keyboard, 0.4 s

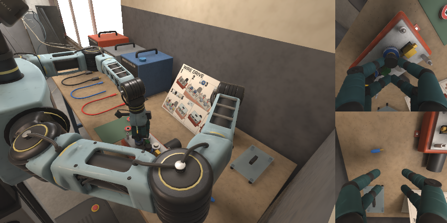R 182 455 414, -1 100 0, -67 -1 74, 40, tips 19 -28 131, 19 28 131, -19 28 131, -19 -28 131. L -74 513 529, 13 99 -1, 8 0 100, 18, tips 18 17 130, 19 -17 131, -19 -5 126, -19 5 126. Base. Camera 1456, 3 58 81, 100 -6 0

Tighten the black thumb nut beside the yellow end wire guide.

L> a2 r1 s6 e18 x15
